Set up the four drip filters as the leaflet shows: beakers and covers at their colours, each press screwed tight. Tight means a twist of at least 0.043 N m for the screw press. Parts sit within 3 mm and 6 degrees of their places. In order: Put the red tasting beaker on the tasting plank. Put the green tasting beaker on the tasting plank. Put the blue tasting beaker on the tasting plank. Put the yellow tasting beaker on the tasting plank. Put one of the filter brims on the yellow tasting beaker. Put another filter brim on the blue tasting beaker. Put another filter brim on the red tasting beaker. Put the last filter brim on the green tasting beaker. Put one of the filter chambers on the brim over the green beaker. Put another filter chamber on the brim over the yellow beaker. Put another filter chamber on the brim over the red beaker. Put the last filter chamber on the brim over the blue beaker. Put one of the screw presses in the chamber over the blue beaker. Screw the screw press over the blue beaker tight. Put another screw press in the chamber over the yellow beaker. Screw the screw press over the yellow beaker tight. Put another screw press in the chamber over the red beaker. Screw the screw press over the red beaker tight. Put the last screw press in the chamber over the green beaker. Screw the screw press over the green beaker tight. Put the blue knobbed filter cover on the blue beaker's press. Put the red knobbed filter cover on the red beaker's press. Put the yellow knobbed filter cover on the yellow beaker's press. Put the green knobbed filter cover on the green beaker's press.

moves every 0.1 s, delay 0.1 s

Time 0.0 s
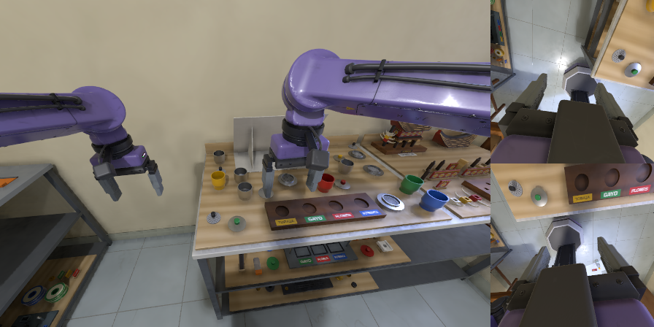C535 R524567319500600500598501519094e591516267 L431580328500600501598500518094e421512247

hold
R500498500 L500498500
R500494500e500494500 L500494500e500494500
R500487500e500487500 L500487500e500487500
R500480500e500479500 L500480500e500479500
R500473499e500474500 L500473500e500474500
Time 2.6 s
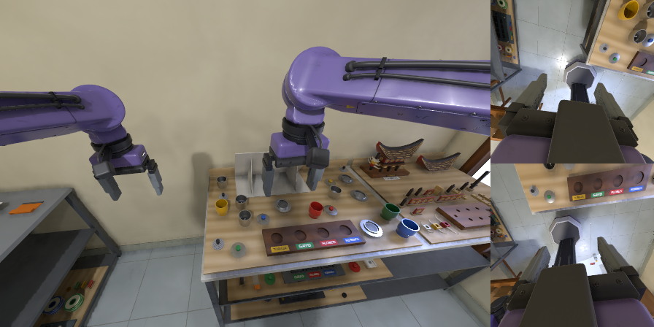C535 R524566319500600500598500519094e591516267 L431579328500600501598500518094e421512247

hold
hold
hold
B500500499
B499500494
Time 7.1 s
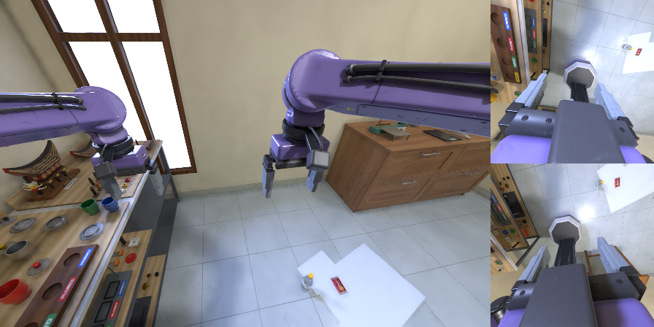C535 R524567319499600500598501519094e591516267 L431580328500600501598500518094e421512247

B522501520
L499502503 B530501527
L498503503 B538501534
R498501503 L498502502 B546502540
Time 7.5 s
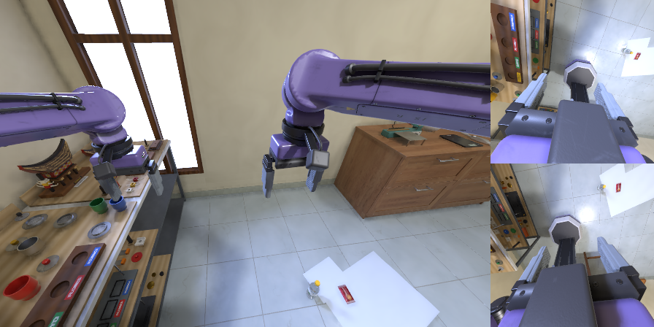C535 R524567319499600500598501519094e590516268 L431579328500600502598500518094e421512248

B553502549
B559503554
B564504560
L498501501 B569504565
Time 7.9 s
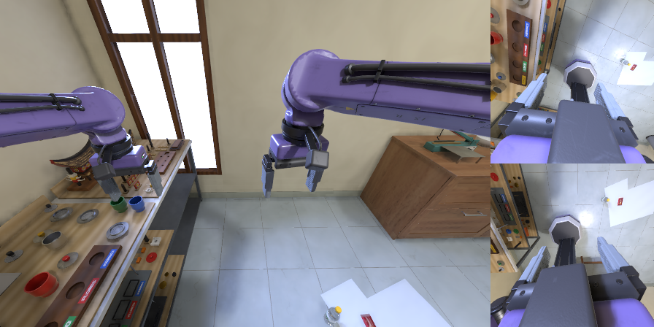C535 R524567319499600500598501519094e590516267 L431580328500600501598500518094e421512247

B572504566
R498500501 B574505568
B575505571
B575505570
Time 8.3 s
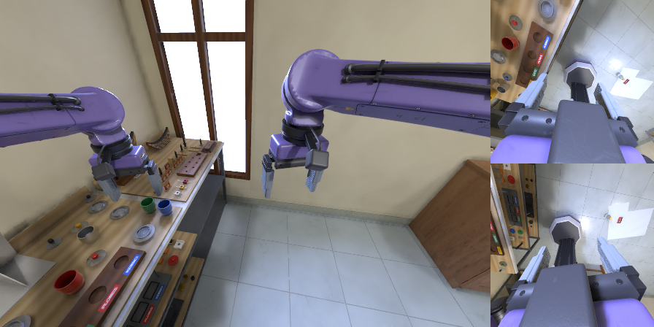C535 R524567319499600500598501519094e590516267 L431580327500600501598500518094e421512246

B574505568
B571505568
B568505563
B564504559
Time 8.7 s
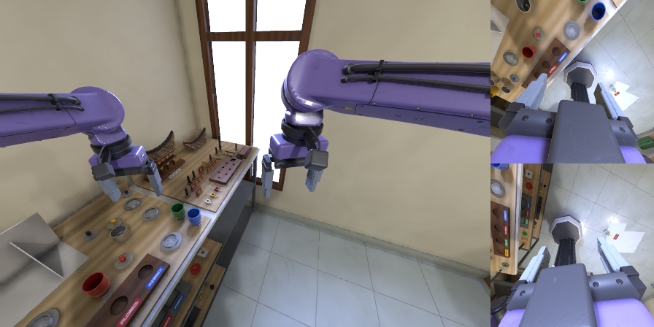C536 R524567319499600500598501519094e590516267 L431580327500600501598500518094e421512246

B559504553
B552503548
B545503541
L501499498 B538502533
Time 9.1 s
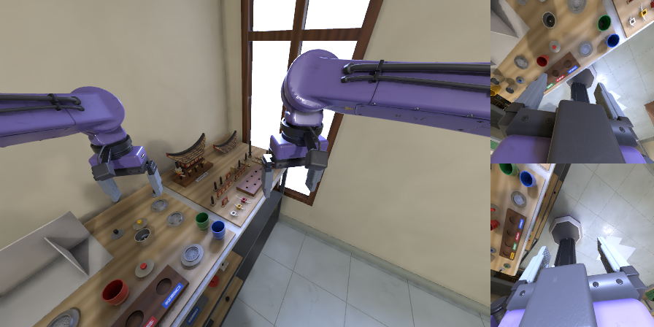C536 R524567319500600499598501519094e590516266 L431580327500600501598500518094e421512246

B530501525
R501499497 B521501516
R503499497 B511501509
L502498498 B504501505
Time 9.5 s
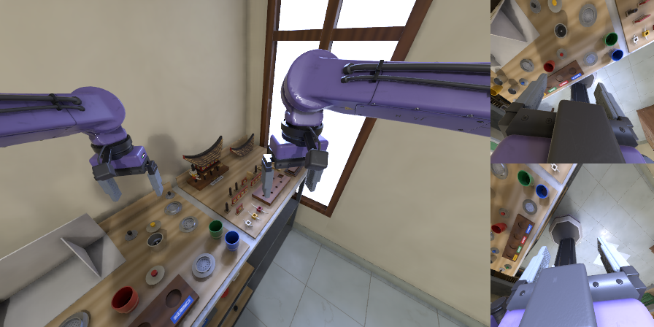C536 R524567319500600499598500519094e591516266 L431580327500600501598500518094e422512246

B500501510
B499501524
R498500500 B499501539
L497501500 B500501551
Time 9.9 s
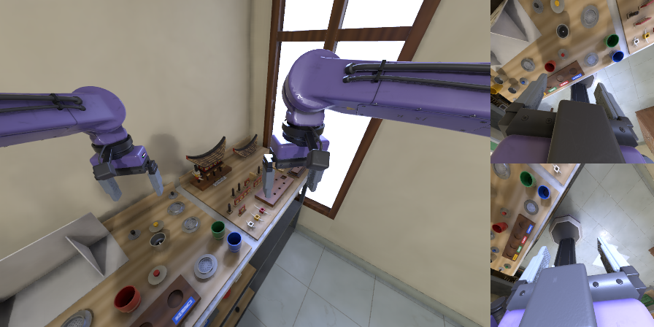C535 R524567319499600500598501519094e590516267 L431579328500600501598500518094e421512247

L496501500 B500501560
R498500500 B500501567
B499501574
B499501579
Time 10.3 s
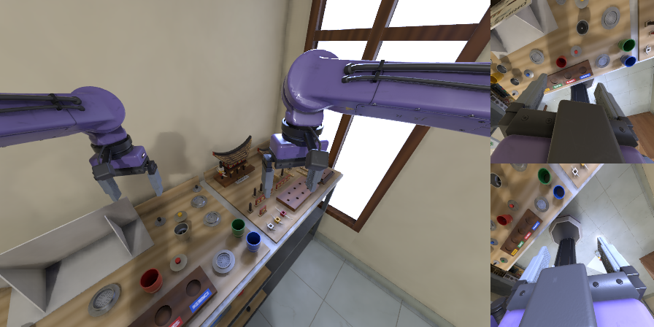C536 R524567319500600500598501519094e591516266 L431580327500600501598500518094e422512246

B499501582
R499500500 B500501583
L499500500 B500501581
B499501578
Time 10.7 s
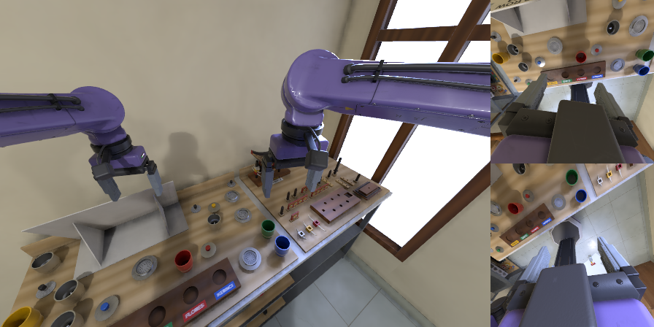C535 R524567319499600500598501519094e590516267 L431580327500600501598500518094e421512246

B499501572
B499501566
B499501556
B499501545
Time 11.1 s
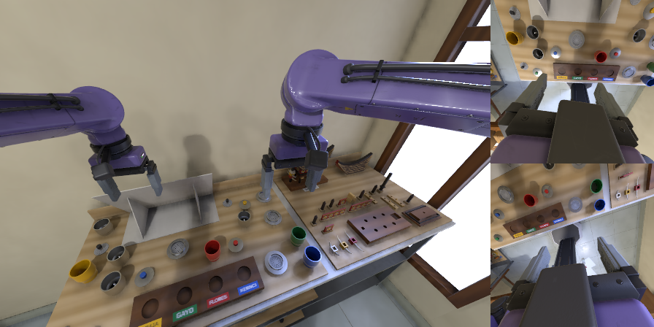C535 R524567319500600500598500519094e591516267 L431580327500600501598500518094e421512246

L502500501 B499501534
R502500500 B499501521
B499501509
L502500500
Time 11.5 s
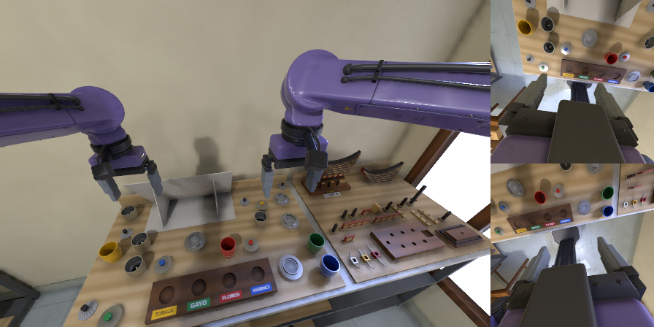C535 R524567319500600500598500519094e591516267 L431580327500600501598500518094e422512246

hold
R501500500
hold
hold
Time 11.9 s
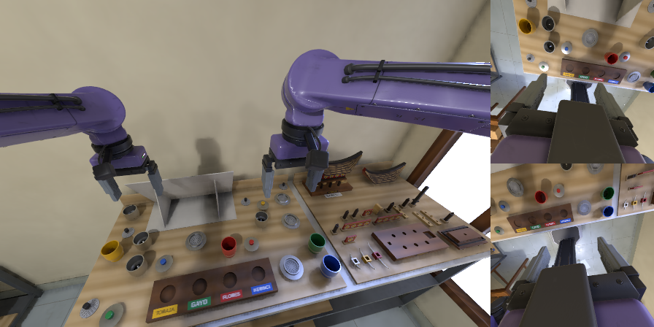C535 R524567319499600500598501519094e590516267 L431580328500600501598500518094e421512247

R491510504500497500484e499506515 L494499490 B500500500
R482521509500494500500e498512531 L489498479
R472534514500491500500e493517543 L481496468e478497468
R466540516500489500500e486516543 L476496461e446511464
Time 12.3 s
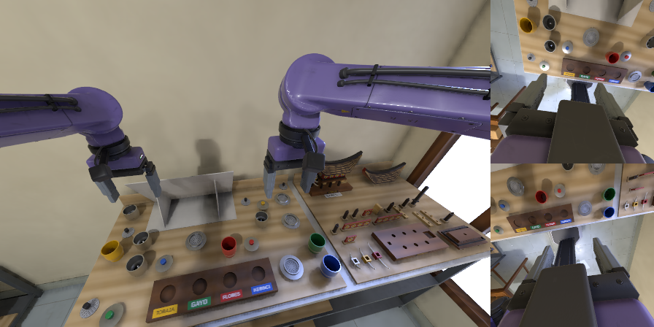C535 R522569320500600500598500521078e590517270 L429580325500600501598500518094e420512244

R463546517500488500500e478515540 L471495455499500500500e416533463
R460550518500487500500e473514539 L468495450e400554464
R458554519501486500500e467514537 L466495451500500500500e408565468
R457556519501486501500e462515535 L468496456e426566473
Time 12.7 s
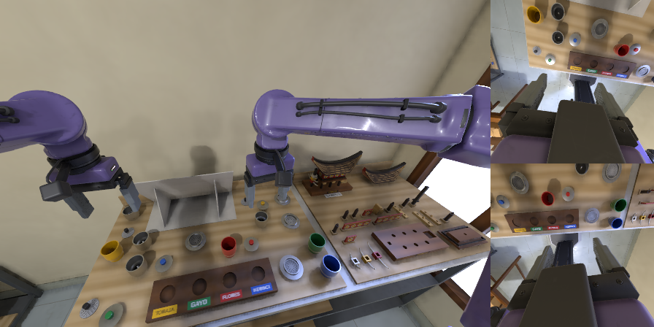C535 R512583325500600499594500533078e584522284 L422578312500600501598500518094e399518232

R459558519501485501500e461518534 L475497465e449556480
R461559519500485501500e461523533 L482497474e468541486
R465561518501485501500e463528533 L489497483e482525492
R467563517501485501500e466531531
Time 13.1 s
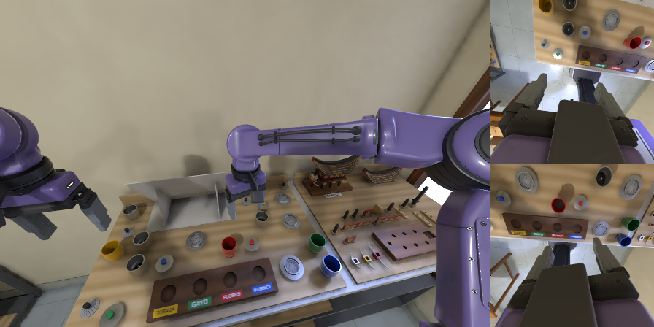C535 R499601331500600499588500547078e572528295 L414577299501600502598499518094e380537225

R471566515501485501500e469534529
R474568513501485501500e471537527
R479571512501485501500e473540525
R483572510501486501500e476543523
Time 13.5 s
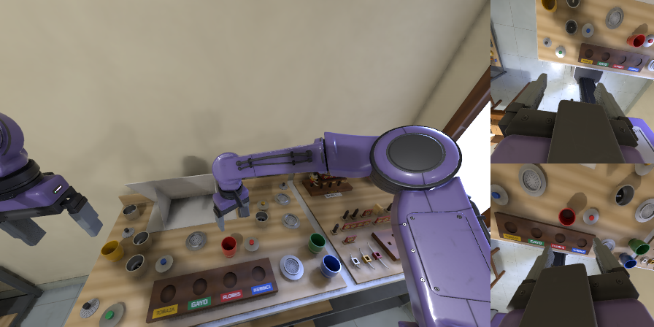C535 R489621336500600499579500561078e561538305 L412577297500600501598500518094e377540223

R488570509501486500500
R492564507501487500500
R496552504501489500500
R498539501501492501500
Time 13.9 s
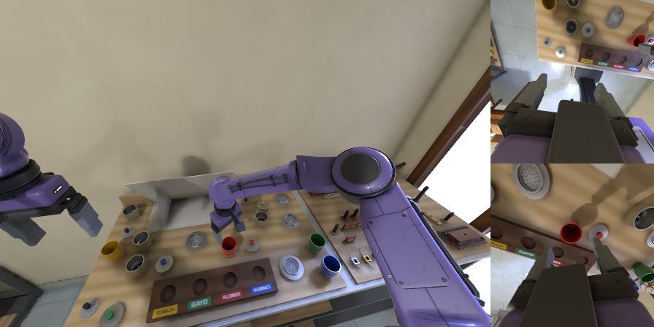C535 R484643339501600499569500572078e554551311 L412577297500600501598500518094e377540223

R499524500501495501500
hold
hold
hold
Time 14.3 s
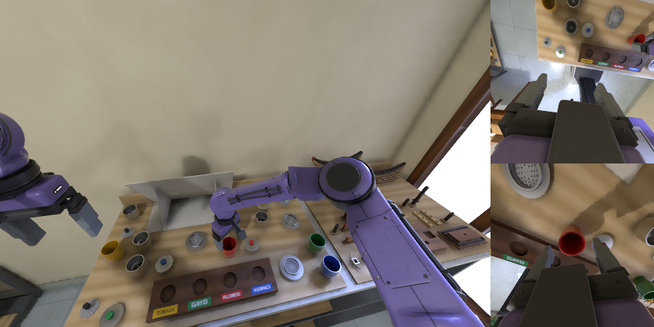C535 R484654339500600500564500577078e551557313 L412577297500600501598500518094e377540224

hold
R501511498e500507502
R501521497499500500500e498515504
R502530496
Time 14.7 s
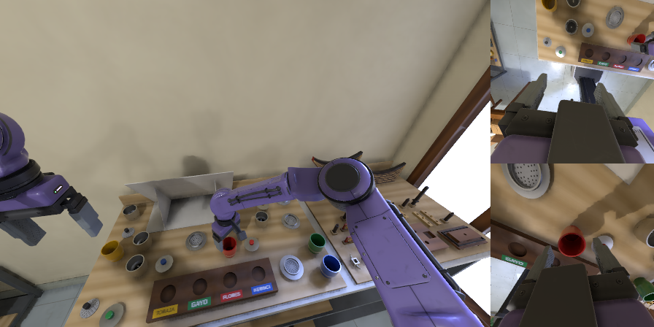C535 R484655339500600500563500577078e551557313 L412577297500600501598500518094e377540224

R501529498
R501522498
R500513499501500500468
R500506499501499500500
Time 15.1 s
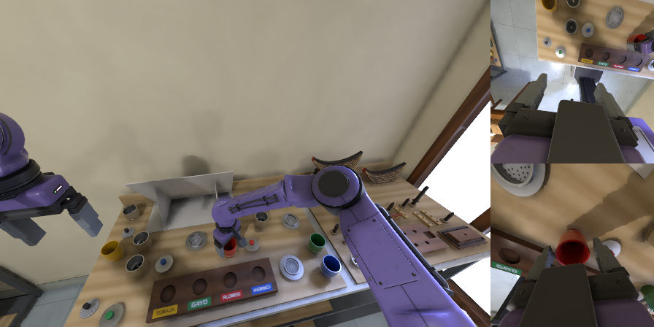C535 R484664338500600499563501577076e550563314 L412577297500600501598500518094e377540223

hold
R500502499500499500500
hold
hold
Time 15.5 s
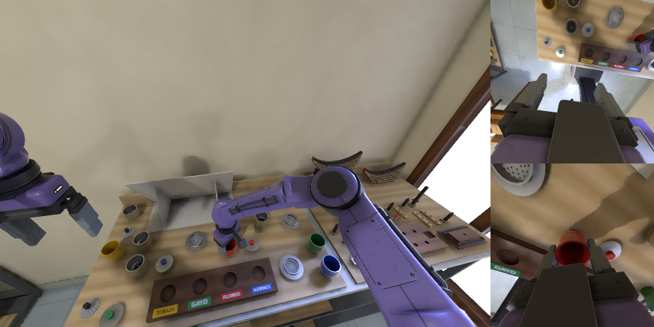C535 R484664338500600500563500578059e550563315 L412577297500600501598500518094e377540224

hold
R500490499
R500478496 L500500500
R501467484e511475495
R504465467
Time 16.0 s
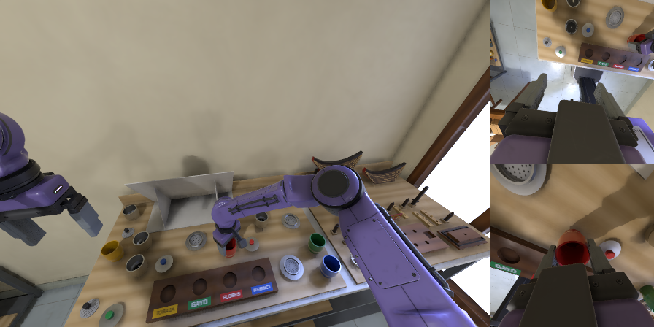C535 R484662338500600500563500578059e550562314 L412577297500600501598500518094e377540223

R507473451
R508484442e508470490
R508496443
R506505449
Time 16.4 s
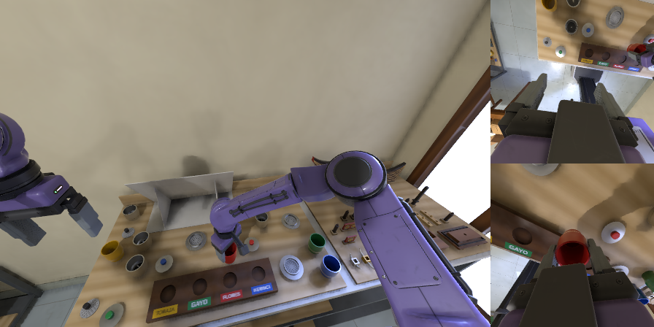C535 R485653325500600500563500578059e554551311 L412577297500600501598500518094e377540224

R503511464
R502513478
R501510490
hold
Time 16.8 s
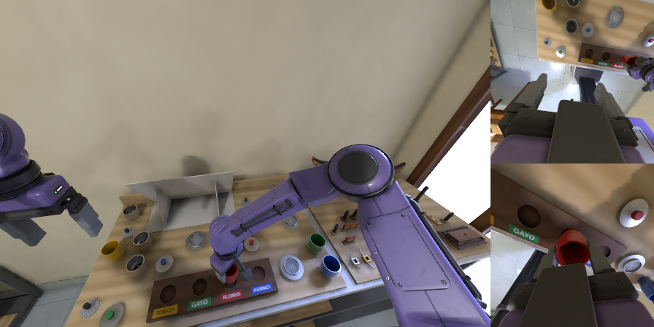C535 R487655312500600500563500578059e552548310 L412577297500600501598500518094e377540224

hold
hold
hold
R499500499
R498502499
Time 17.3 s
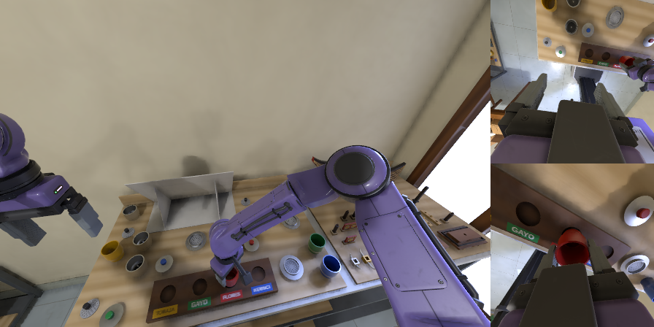C535 R487657311500600499562500578059e551548310 L412577297500600501598500518094e377540223

R498504499
R499505500
R500506500
R500507500
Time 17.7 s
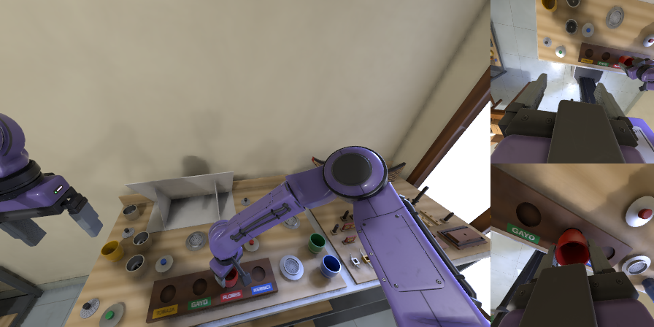C535 R487658311500600499563500578059e550549310 L412577297500600501598500518094e377540223

R500507500
R500507500
R500506500
R500505500e501506502
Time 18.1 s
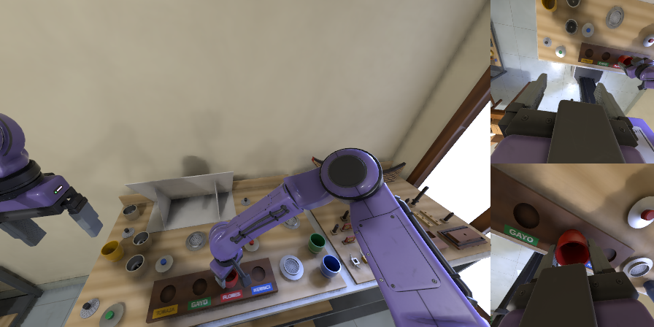C535 R487660311500600499562500578059e549550310 L412577297500600501598500518094e377540223

hold
hold
hold
hold
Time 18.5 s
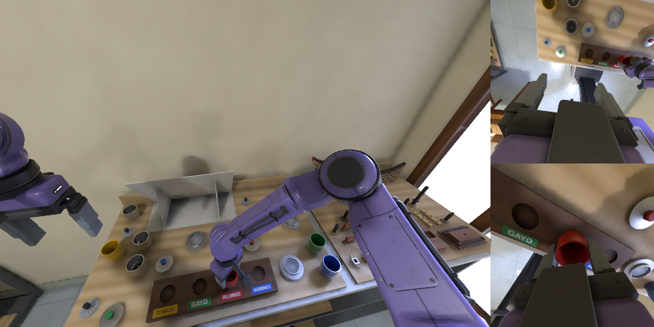C535 R486661311500600499562501578059e550551311 L412576297500600501598500518094e377540224

R500501500500500500515
hold
hold
hold
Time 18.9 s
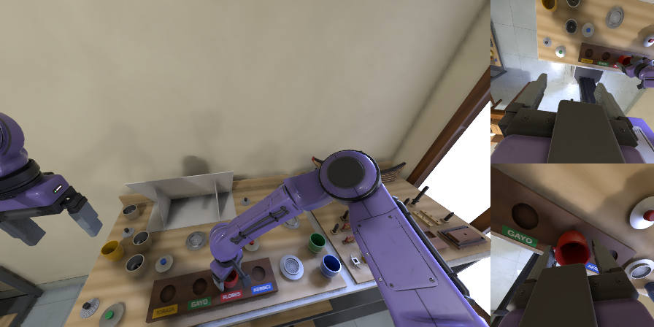C535 R487661311500600499562501578074e550551311 L412576297500600501598500518094e378540224

R500496500
R500483500
R502468501
R515458505
R531457510e543476491
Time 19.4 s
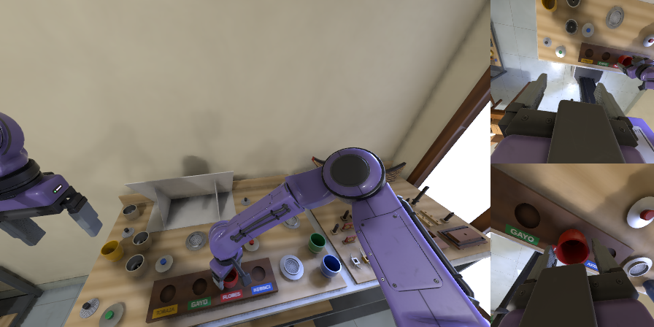C535 R487657311500600499562501578074e551549310 L412576297500600501598500518094e378540223

R549467516e557482491
R561479521e564491491
R568490524e566498489
R571496526500500499505e565504487
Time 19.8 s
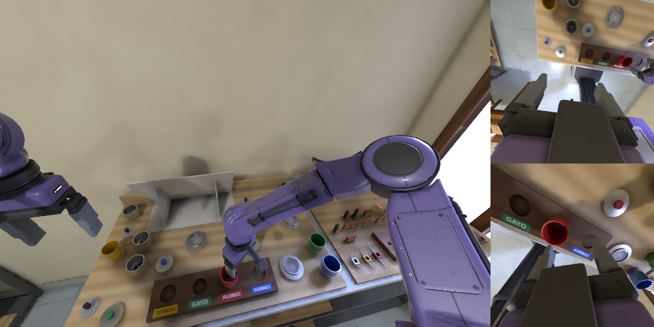C535 R499646315500600500562501578074e567542307 L412577297500600501598500518094e378540224

R572499526
R572501526
R573502525e561513476
R573503525
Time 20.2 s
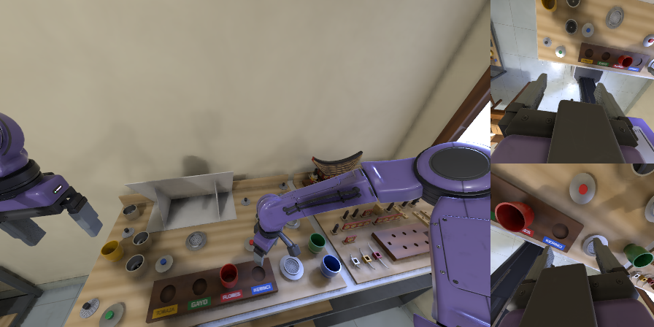C535 R521645324500600500562500578079e587543302 L412577297500600501598500518094e377540223

R573503525
R573503525e549520470
R572504525e545523470
R571506525
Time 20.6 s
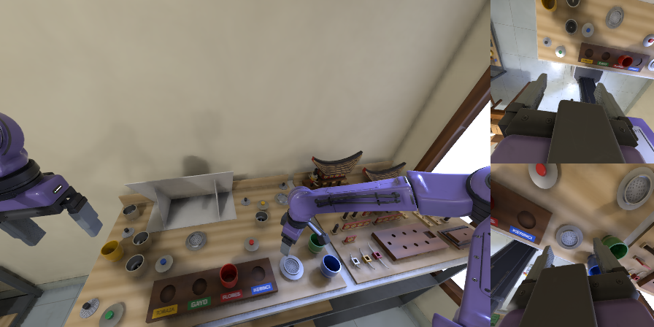C535 R543645332499600500562501578079e605549293 L412577297500600501598500518094e377540223

R567511524
R560516521
R544519516500500499500
R528518510
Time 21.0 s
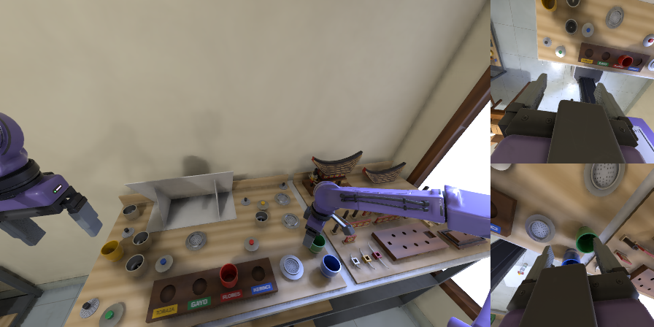C535 R564648340499600500562501578079e616556285 L412576297500600501598500518094e377540224

R514513505
hold
hold
hold
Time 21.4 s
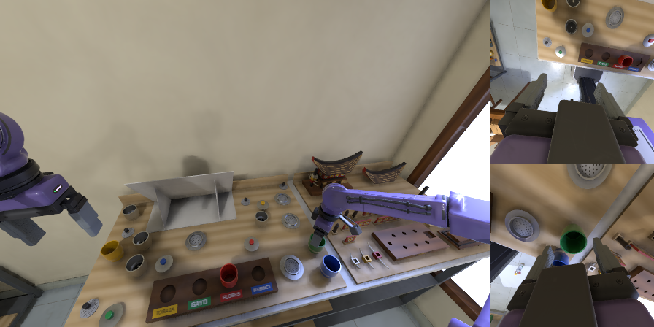C535 R571652342500600499562500578079e618559285 L412576297500600501598500518094e377540223

R500502500
R500512500
R501523500e498509507
R501530500
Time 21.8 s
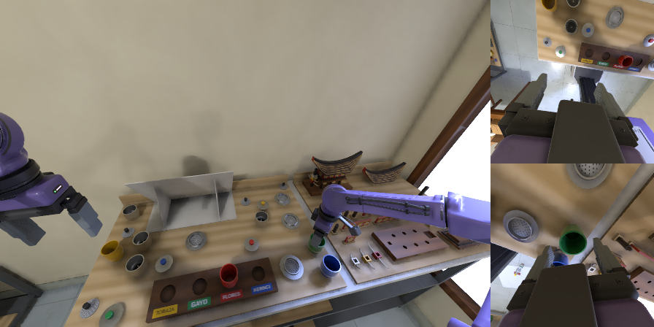C535 R572654342500600500562500578079e617559285 L412576297500600501598500518094e377540224

R501531500500500501500
R501524500
R500515500500500501467
R500507500500499500500
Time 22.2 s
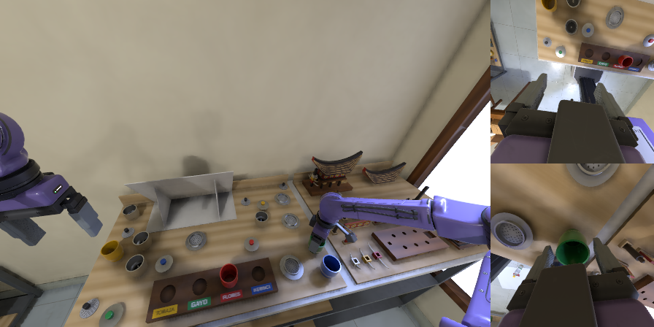C535 R572663342500600499562501578079e616562288 L412577297500600501598500518094e377540223

hold
hold
R500502500500499500500
hold
hold
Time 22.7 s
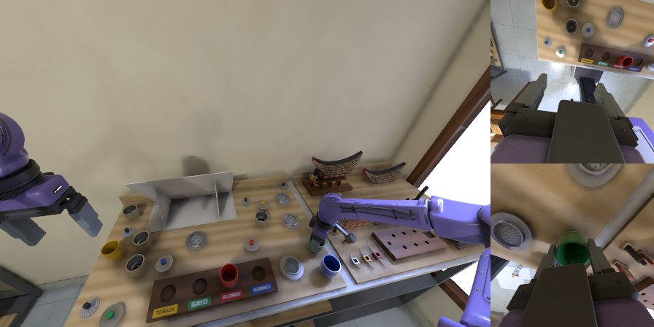C535 R572664342500600499562501579058e615562289 L412577297500600501598500518094e377540224

hold
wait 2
R500487500
R499471500500499500500
R494450499501498500500e509487483
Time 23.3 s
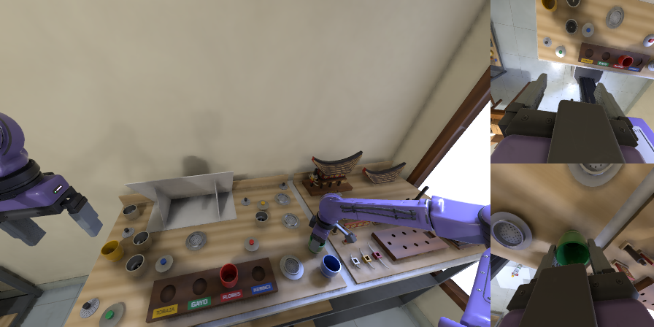C535 R572663342500600499561501579058e615562289 L412577297500600501598500518094e377540223

R487437496500496500500e507483483
R475435491500495500500e502479487
R463440486499495500500e494475495
R450453483499495499500e484471505
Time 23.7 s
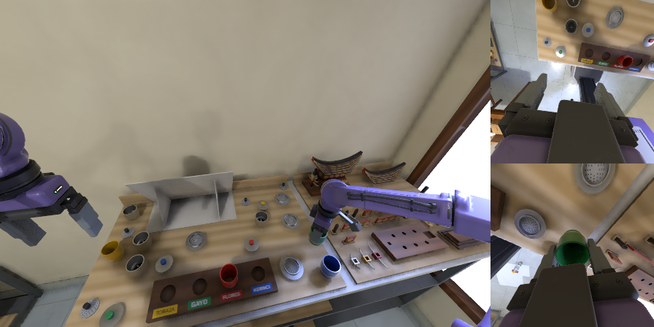C535 R567644341499600500558500581058e618558284 L412577297500600501598500518094e377540224

R441465481499495500500
R435478480499495500500
R432487479500494500500
R429494477500494500500e456476527
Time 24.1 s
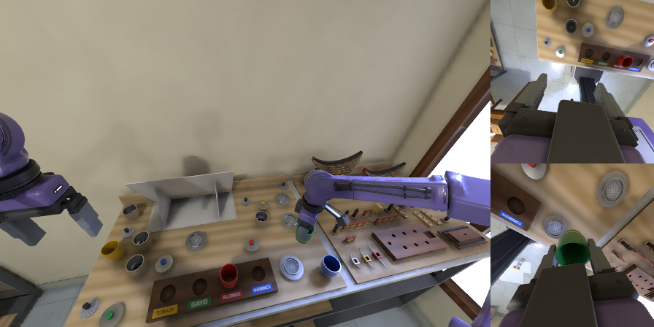C535 R549633335500600500554500584058e612548286 L412577297500600501598500518094e377540223

R427497476500494501500e452480528
R427498475500495501500e449484527
R428498475500495501500e446485524
R428498475500495501500e443488521
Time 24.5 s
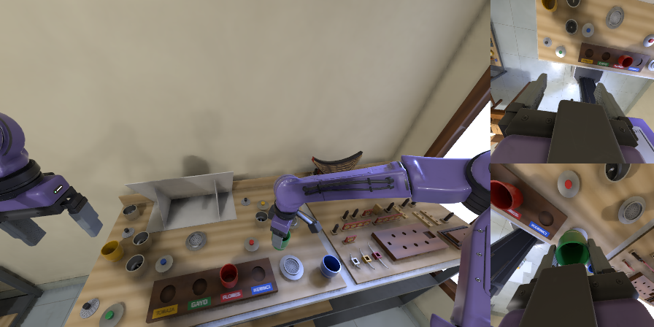C535 R527632328501600500548500588058e596541295 L412577297500600501598500518094e377540223

R427497476500495501500e441490519
R427497477499495501500e439493516
R427497477499495501500e438496513
R427499477500495501500e436500510
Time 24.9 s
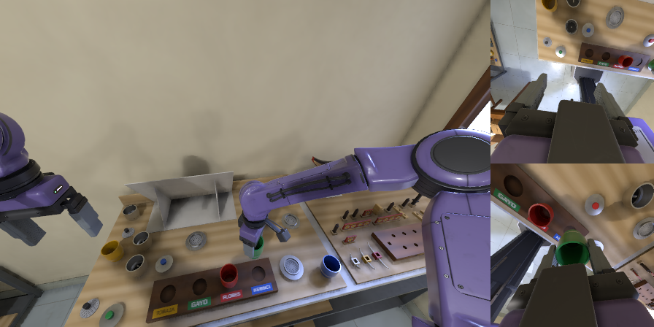C535 R504631321501600500544500590058e578537301 L412577297500600501598500518094e377540224

R426502476500494501500e435504507
R427508475500494501500e434509505
R429516475500494501500e433515503
R434529477500495501500e436523503
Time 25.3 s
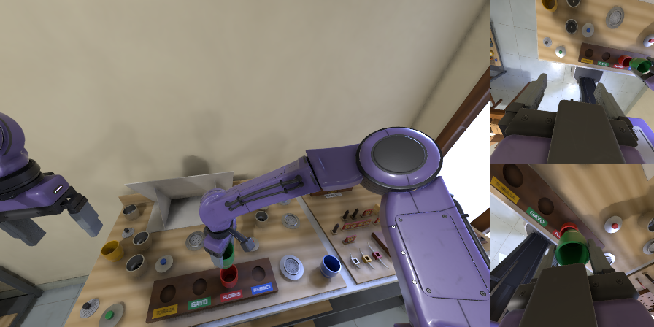C535 R482632314501600500538500592058e557537304 L412577297500600501598500518094e377540224

R442540480500495501500e440530502
R456549486500495501500e450535503
R470552490500496501500e462535503
R483546495500497501500
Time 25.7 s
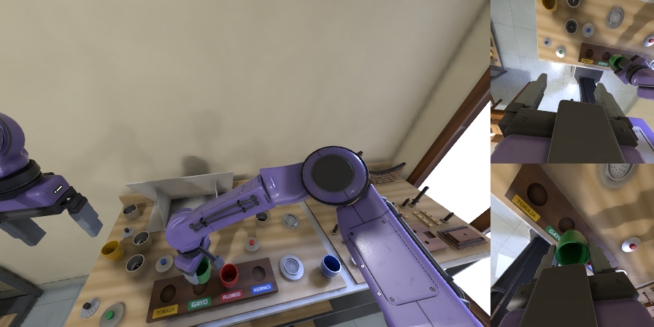C535 R464645308501600499533500594058e538546305 L412577297500600501598500518094e378540224

R492535497500498501500
R497521498
R499510499
hold
